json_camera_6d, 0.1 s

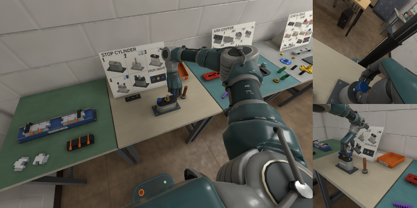R 112 -63 704, 0 58 82, 24 79 -56, 18, tips 15 30 124, 24 62 125, 7 64 126, -10 43 56, -22 42 51. Base. Head -20 55. Camera 674, 0 -57 -82
{"arm": {"position": [0.112, -0.063, 0.704], "rotation": [0.972, -0.194, 0.133, 0.236, 0.792, -0.563], "gripper": 0.018, "thumb": [0.015, 0.030, 0.124], "index": [0.024, 0.062, 0.125], "middle": [0.007, 0.064, 0.126], "ring": [-0.010, 0.043, 0.056], "little": [-0.022, 0.042, 0.051]}, "base": [0.000, 0.000, 0.000], "head": [-0.350, 0.958]}

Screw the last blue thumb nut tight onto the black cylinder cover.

{"arm": {"position": [0.113, -0.060, 0.707], "rotation": [0.962, -0.225, 0.156, 0.274, 0.783, -0.558], "gripper": 0.004, "thumb": [0.017, 0.046, 0.119], "index": [0.023, 0.055, 0.123], "middle": [0.006, 0.054, 0.122], "ring": [-0.010, 0.042, 0.056], "little": [-0.021, 0.042, 0.051]}, "base": [0.000, 0.000, 0.000], "head": [-0.350, 0.958]}
